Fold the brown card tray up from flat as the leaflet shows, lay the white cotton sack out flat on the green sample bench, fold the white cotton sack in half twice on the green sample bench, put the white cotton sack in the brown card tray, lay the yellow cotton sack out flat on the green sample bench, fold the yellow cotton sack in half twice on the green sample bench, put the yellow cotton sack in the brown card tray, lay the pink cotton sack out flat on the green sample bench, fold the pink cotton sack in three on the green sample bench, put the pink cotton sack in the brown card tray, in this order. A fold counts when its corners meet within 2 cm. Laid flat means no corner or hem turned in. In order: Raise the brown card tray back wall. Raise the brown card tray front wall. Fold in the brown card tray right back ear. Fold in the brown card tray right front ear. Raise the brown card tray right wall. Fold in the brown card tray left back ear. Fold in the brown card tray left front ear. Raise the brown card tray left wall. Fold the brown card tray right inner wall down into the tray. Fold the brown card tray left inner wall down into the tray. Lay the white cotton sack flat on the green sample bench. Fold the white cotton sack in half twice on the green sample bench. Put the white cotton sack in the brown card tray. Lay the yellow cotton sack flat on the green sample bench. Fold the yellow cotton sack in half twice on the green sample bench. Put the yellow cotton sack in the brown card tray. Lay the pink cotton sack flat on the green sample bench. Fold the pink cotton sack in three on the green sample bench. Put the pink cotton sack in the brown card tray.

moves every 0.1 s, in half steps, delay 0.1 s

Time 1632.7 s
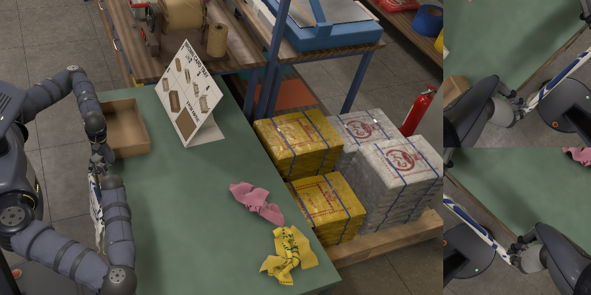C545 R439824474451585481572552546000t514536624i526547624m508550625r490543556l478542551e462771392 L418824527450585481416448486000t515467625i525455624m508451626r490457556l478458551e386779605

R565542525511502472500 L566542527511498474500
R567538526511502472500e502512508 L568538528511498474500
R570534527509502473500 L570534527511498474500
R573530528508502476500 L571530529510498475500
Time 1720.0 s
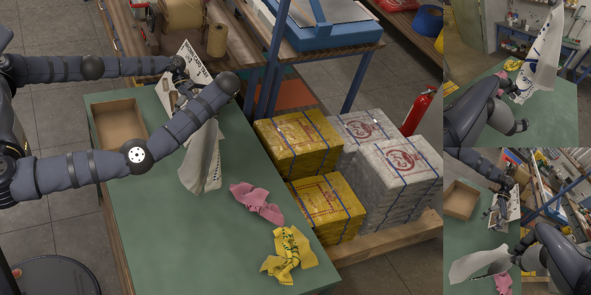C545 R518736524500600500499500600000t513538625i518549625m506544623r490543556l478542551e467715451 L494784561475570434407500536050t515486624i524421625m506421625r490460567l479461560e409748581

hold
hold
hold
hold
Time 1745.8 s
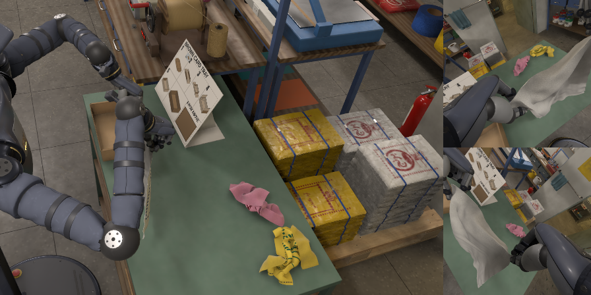C545 R474736481495600496571506570000t513538625i517550625m504543622r490543556l478542551e464727396 L449750531496595470402490481000t515463625i524451625m507449627r490457556l478458551e384724607

R453492474496536509500 L470428502533500512500
R443480473493522513500e490434485 L454440490517500516500
R434468473491510518500e485418479 L441450481505500518500e499434485
R430460473492504520500e480420479 L431456475497500520500e487436488
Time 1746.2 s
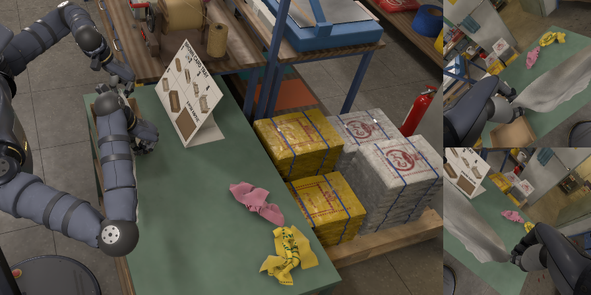C545 R463735476488599495586513550000t513538625i517550625m504543622r490543556l478542551e463718394 L442735532487599493404486478000t515463625i524451625m507449627r490457556l478458551e391708601

R426460473491500522500e476426479 L426458473493500522500e480438492
R426460473491500522500e478440487 L426460470491502522500e482448491
R434462475492500520500e479450490 L436462472492502520500e489462492
R450470481495498516500e482462491 L451472478493500517500e492474493
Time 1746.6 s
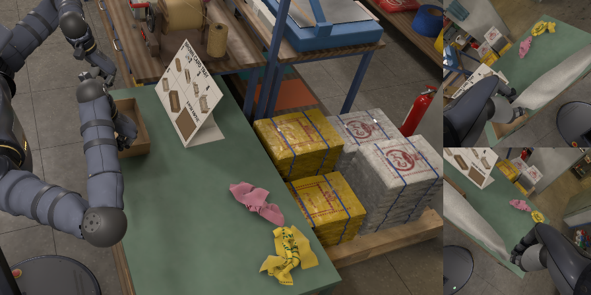C545 R447726469473596490584528546000t513538625i517550625m504543622r490543556l478542551e458702390 L425726527473596489407471479000t515463625i524451625m507449627r490457556l478458551e387695599

R467480488497498511500e488478495 L468482485495500512500e491478496
R484490495 L485492492e493488499
R496496500499500503500
R501500502499500503500 L501500502
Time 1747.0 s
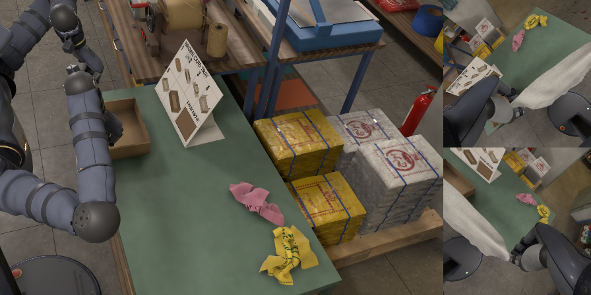C545 R439721466466593487581536546000t513538625i517550625m504543622r490543556l478542551e455696388 L417721523466593487409464480000t515463625i524451625m507449627r490457556l478458551e386690598

hold
hold
hold
hold
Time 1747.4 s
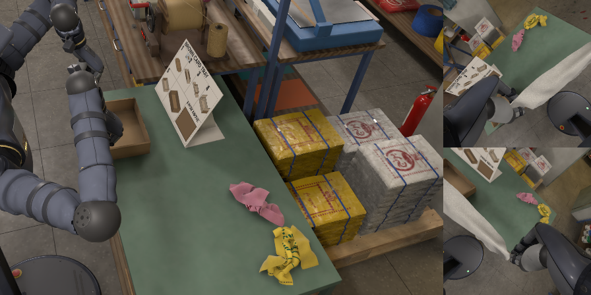C545 R439722466465593486581537545000t513538625i517550625m504543622r490543556l478542551e455697389 L417721524465593486409463480000t515463625i524451625m507449627r490457556l478458551e386690599

hold
hold
hold
hold
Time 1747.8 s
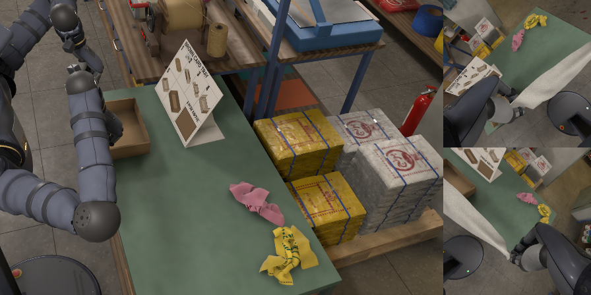C545 R439721466465593486581537546000t513538625i517550625m504543622r490543556l478542551e455697389 L417721523465593486409463480000t515463625i524451625m507449627r490457556l478458551e386690598

R500502500 L499502498
R499508498e499510498 L499508498e500508500
R499520498e499520498 L500520500e500520500
R500532500e500532500 L500532500e500532500
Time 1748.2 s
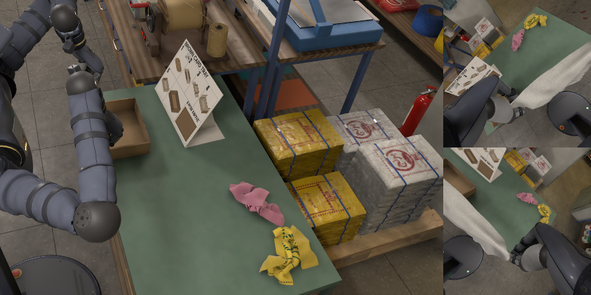C545 R439722466465593487581537546000t513538625i517550625m504543622r490543556l478542551e455697388 L417722523465593486409463480000t515463625i524451625m507449627r490457556l478458551e386691598

R501542502e500540500 L500542500e500540500
R500550500e500546500 L501550502e501546502
R500548500e501544497 L501548502e501544502
R500542500e499540498 L500542500e500540500
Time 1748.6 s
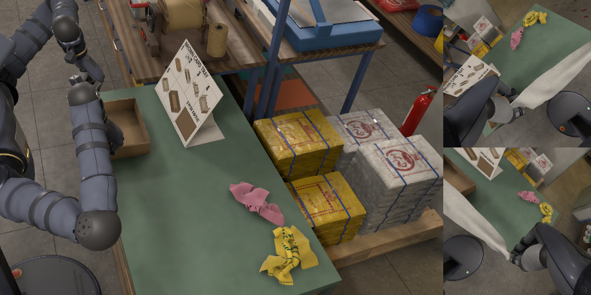C545 R439731466465593486581537546000t513538625i517550625m504543622r490543556l478542551e455706388 L417731523465593486409463480000t515463625i524451625m507449627r490457556l478458551e386700599

R498540501e500540500 L499540498e500540500
R497540499e500542500 L497540499e500540500
R500538500e500540500 L500538500e500540500
R500538500e500540500 L500538500e500540500
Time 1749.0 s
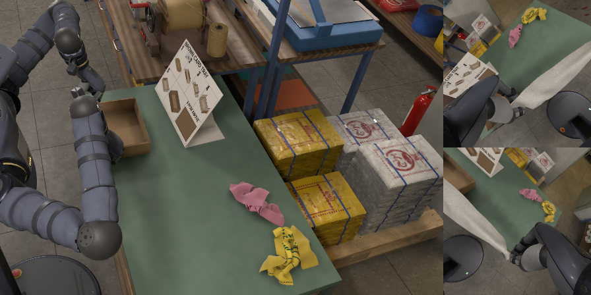C545 R439741466465593486581537546000t513538625i517550625m504543622r490543556l478542551e455715388 L417740523465593486409463480000t515463625i524451625m507449627r490457556l478458551e386708599

R500540500e500542500 L500540500e500540500
R500540500e500540500 L500540500e500540500
R500540500e500540500 L500540500e500540500
R500540500e500540500 L500538500e500540500
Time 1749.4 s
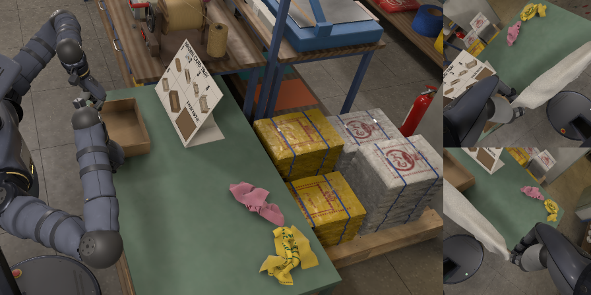C545 R439750466465593486581537546000t513538625i517550625m504543622r490543556l478542551e455724388 L417749523465593486409463480000t515463625i524451625m507449627r490457556l478458551e386717599

R500538500e500540500 L500538500e500540500
R500540500e500540500 L500540500e500540500
R498540501e500540500 L498540501e500540500
R498538501e500540500 L498538501e500540500
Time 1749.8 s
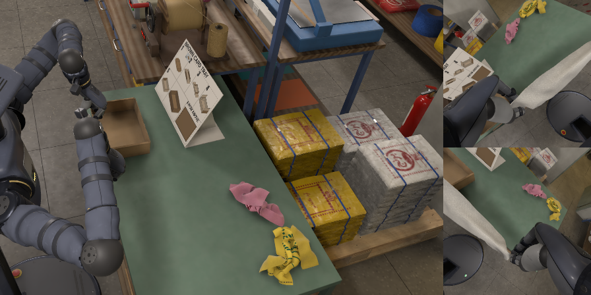C545 R439758466465593486581537546000t513538625i517550625m504543622r490543556l478542551e455732388 L417758523465593486409463480000t515463625i524451625m507449627r490457556l478458551e386726599

R500538500e500540500 L500540500e500540500
R500536500e500540500 L500536500e502538499
R500528500e498534501 L500528500e501534497
R500516500e498524501 L499518498e499522498
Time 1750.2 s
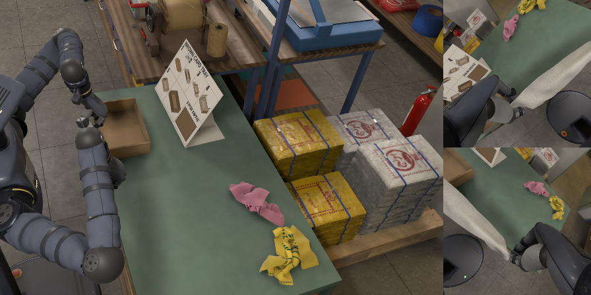C545 R439767466465593487581537546000t513538625i517550625m504543622r490543556l478542551e455741388 L417766523465593486409463480000t515463625i524451625m507449627r490457556l478458551e386735599

R499506498
hold
hold
hold
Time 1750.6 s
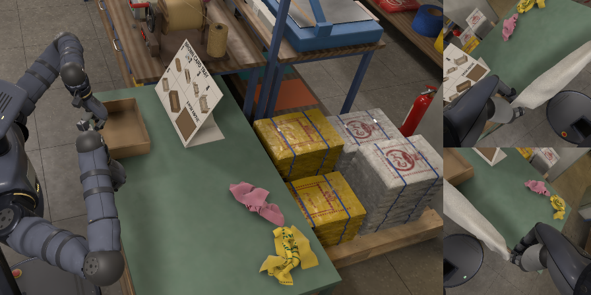C545 R439769466465593486581537546000t513538625i517550625m504543622r490543556l478542551e455744388 L417769523465593486409463480000t515463625i524451625m507449627r490457556l478458551e386738598

hold
hold
hold
hold
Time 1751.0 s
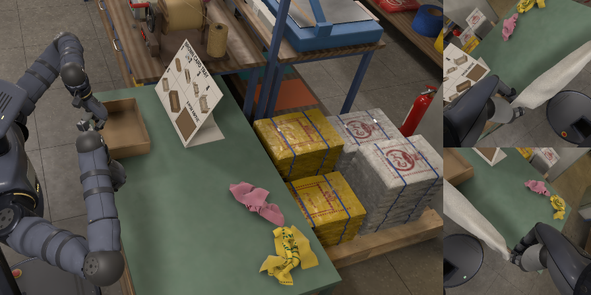C545 R439769466465593486581537546000t513538625i517550625m504543622r490543556l478542551e455744388 L417769523465593486409463480000t515463625i524451625m507449627r490457556l478458551e386738598

hold
hold
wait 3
R503524501501500497500 L501522502
R504550500502500495500 L505550504503500496500
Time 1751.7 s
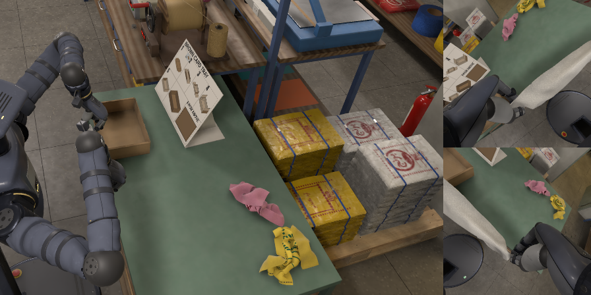C545 R439769466465593487581537546000t513538625i517550625m504543622r490543556l478542551e455744388 L417769523465593486409463480000t515463625i524451625m507449627r490457556l478458551e386738598

R509578500504500494500 L505580506503500492500
R514598502504500491500 L509598509504500491500
R525602505505500488500 L520600512505500488500
R539592510505500488500 L533594517504500487500
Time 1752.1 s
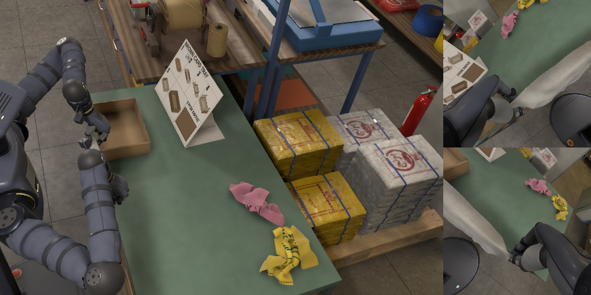C545 R442788467471595489583531546000t513538625i517550625m504543622r490543556l478542551e456752385 L419787525470595489407468479000t515463625i524451625m507449627r490457556l478458551e386745601

R557580520506500486500 L555580524506500486500
R574570530507500483500 L574570530507500483500
R582562532507500483500e507532505 L582564532507500483500e505536504
R586560532507500483500e507530510 L585560535505498484500
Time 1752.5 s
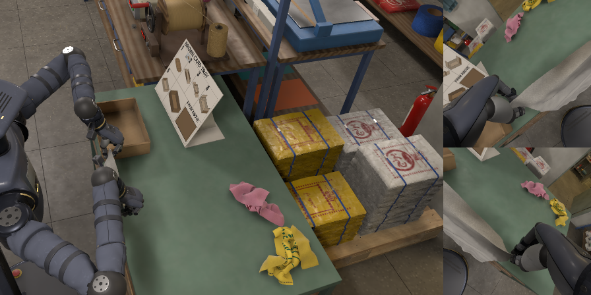C545 R455805471481598493585520548000t513538625i517550625m504543622r490543556l478542551e457762383 L433805530481598493405480478000t515463625i524451625m507449627r490457556l478458551e388756604

R589554533506500486500e510526515 L588554536504498487500
R592550536505502488500 L591550537505500488500
R595546537503502489500 L593546538503500489500
R595546537503500489500 L596546539503500489500
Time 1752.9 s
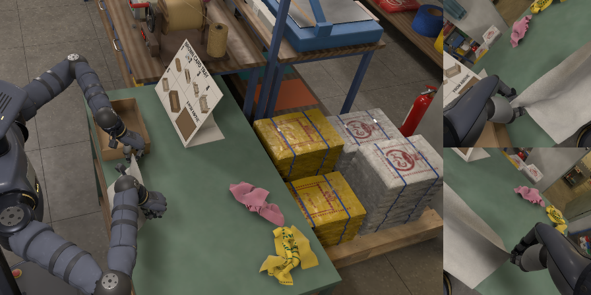C545 R475817479490599496587511548000t513538625i517550625m504543622r490543556l478542551e459768387 L452817538489599497403489478000t515463625i524451625m507449627r490457556l478458551e390764603

R595544537504500491500 L596546539503500489500
R595544537504500491500 L593546538503500489500e526520485
R598544538505500488500 L593544538503500489500
R598544538505502488500e517518547 L596542539502498490500
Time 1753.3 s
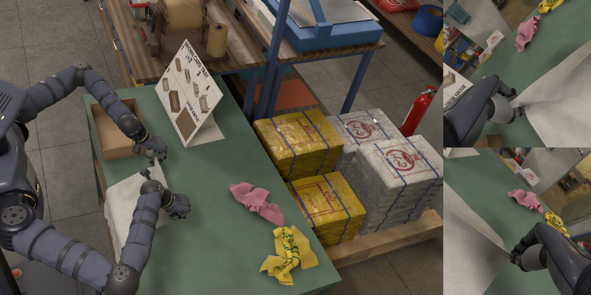C545 R495827487496600498587505549000t513538625i517550625m504543622r490543556l478542551e463774394 L473827546495600499403495478000t515463625i524451625m507449627r490457556l478458551e394770601

R598542538504502491500 L596542539502498490500
R598538538503500492500 L597540540503500492500
R598536538503500492500 L599536539503500492500
R599534539504500491500 L600532539503500492500e543518456
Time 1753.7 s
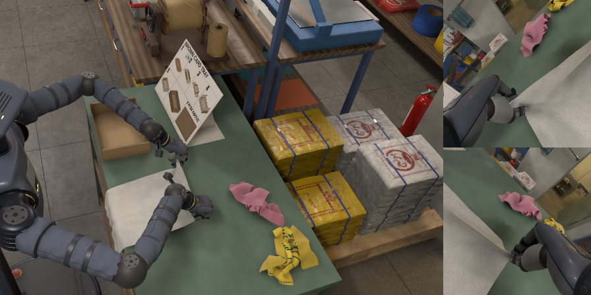C545 R516836495501600500587499549000t513538625i517550625m504543622r490543556l478542551e467779405 L493836554500600500403500478000t515463625i524451625m507449627r490457556l478458551e401776595

R596534539504502491500 L595534537503500492500
R589532533504502491500e508518572 L588532536503498489500
R567528526504500491500e501516555 L566530527503498489500
R542526517505500488500e499518534 L542526517504500487500
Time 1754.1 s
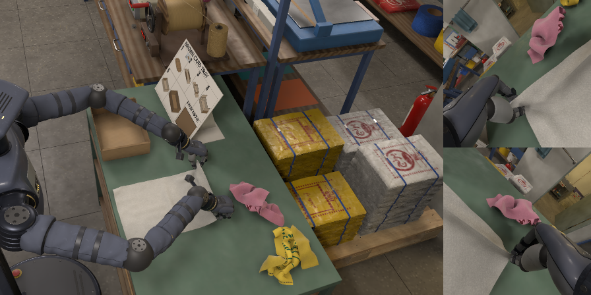C545 R536844502506600502587493548000t513538625i517550625m504543622r490543556l478542551e469784420 L513845562505600503403506478000t515463625i524451625m507449627r490457556l478458551e411781584

R523520511505502488500 L524518508503500489500
R514512506504502491500 L513510504503498492500
L508504503502498495500
R503502501
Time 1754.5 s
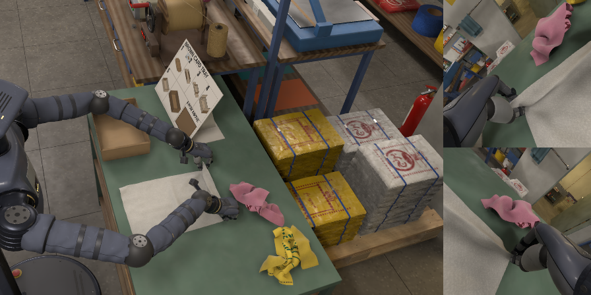C545 R541848504512599505587487548000t513538625i517550625m504543622r490543556l478542551e469787425 L518848564512599505403512477000t515463625i524451625m507449627r490457556l478458551e413785579

hold
hold
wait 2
Rt504522491i503488495m502498498r500500501 Lt502477490i497509496m498510493r500500501l500500501
Rt503505497i505499499m502511502r500499502l501498502 L501500502t501494496i500495500m499496497r500501502l501502502
